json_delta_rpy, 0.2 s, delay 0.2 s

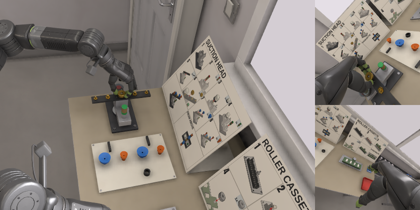R 525 -150 292, 0 0 -100, 100 0 0, 96, tips 15 -12 123, 21 106 124, 4 106 125, -13 107 122, -28 104 102. L 585 413 118, 0 0 -100, -99 13 0, 22, tips 15 -28 124, 24 -66 125, 6 -65 125, -10 -41 57, -22 -41 51. Base. Camera 567 -392 954, 13 66 -74, 99 -7 11

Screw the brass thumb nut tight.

{"right": {"position": {"x": 0.3, "y": 0.2, "z": -0.1}}, "left": {"position": {"x": 0.3, "y": 0.0, "z": 0.2}, "rotation": {"roll": 0.0, "pitch": 0.0, "yaw": -22.4}, "grip": 0.08, "ring": {"ring_x": -0.9, "ring_y": -1.7, "ring_z": -0.6}}}
